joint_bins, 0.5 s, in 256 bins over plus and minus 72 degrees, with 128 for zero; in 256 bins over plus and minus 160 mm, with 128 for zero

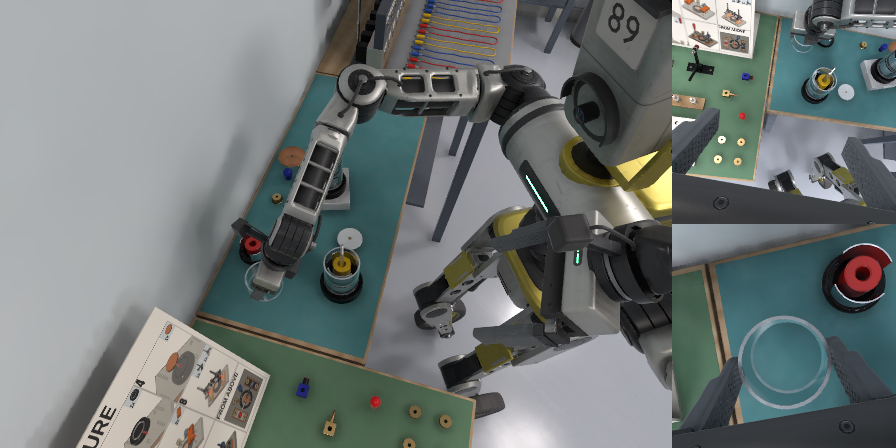R joints 97 11 -112 71 -100 72 91, 581 -72 89, 34 -17 -93, -45 -89 0, 75. L joints 147 65 -85 128 -56 88 -139, 291 170 426, 50 -32 -80, -54 -84 0, 110. Torso joints 441. Base. Camera 511 325 867, -11 -53 -84, -98 21 -1

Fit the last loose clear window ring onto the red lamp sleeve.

131 152 127 136 127 124 112 146 128 128 128 128 128 128 128 255 128 128 128 128
